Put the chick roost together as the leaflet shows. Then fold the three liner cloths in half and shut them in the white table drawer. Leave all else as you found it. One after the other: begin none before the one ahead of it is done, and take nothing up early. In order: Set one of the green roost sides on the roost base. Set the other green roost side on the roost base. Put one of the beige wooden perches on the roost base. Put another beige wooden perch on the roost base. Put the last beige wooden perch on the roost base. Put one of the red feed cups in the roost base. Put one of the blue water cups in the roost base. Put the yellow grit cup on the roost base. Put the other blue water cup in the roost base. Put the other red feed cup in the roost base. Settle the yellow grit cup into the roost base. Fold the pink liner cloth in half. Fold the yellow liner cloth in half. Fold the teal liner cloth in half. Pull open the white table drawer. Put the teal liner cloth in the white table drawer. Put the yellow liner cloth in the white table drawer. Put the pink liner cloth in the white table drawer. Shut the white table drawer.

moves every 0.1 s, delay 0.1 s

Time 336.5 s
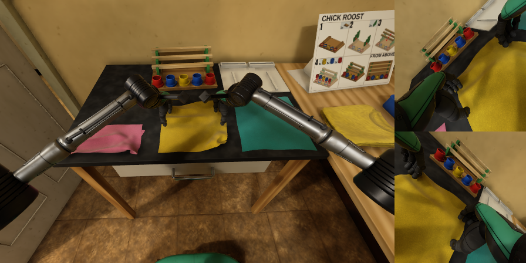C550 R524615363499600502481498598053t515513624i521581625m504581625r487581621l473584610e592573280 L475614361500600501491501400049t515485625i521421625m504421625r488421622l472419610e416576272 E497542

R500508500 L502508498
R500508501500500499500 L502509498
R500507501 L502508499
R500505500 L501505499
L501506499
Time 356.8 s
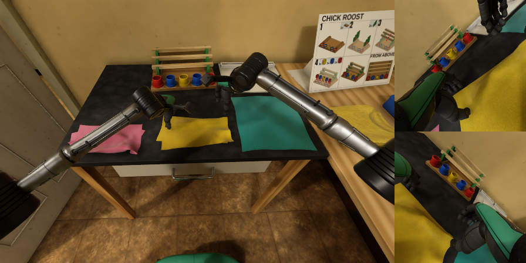C550 R525604365500600500481500598052t515513624i521580625m504580625r487581622l473583609e591569283 L478616360499599511491511401053t515487625i521419625m504420625r487419622l472417609e416579270 E497542

L497501507
L496501508t500499500
L496501508
L496501509
L496500509
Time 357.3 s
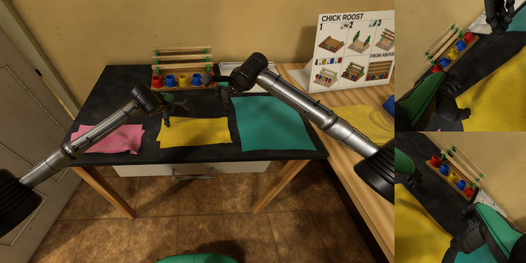C550 R525604365500600500481500598052t515513624i521580625m504580625r487581622l473583609e591569283 L477616363499599511491511401053t515488625i521419625m504420625r487419622l472417609e417578271 E497542

L496500509
L496500509t499497499
L496500508
L497499506
L498499503
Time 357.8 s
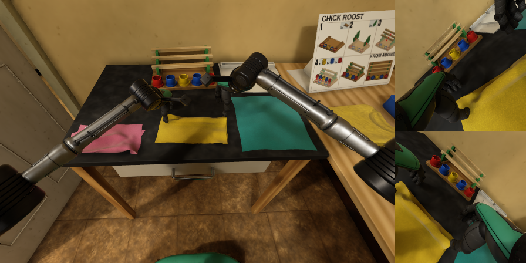C550 R525604365500600500481500598052t515513624i521580625m504580625r487581622l473583609e591569283 L475616368499599511491511401051t515486624i521419625m504420625r487419622l472417609e418577273 E497542

hold
Lt500501501
hold
hold
L500497500t500501500
L500494500
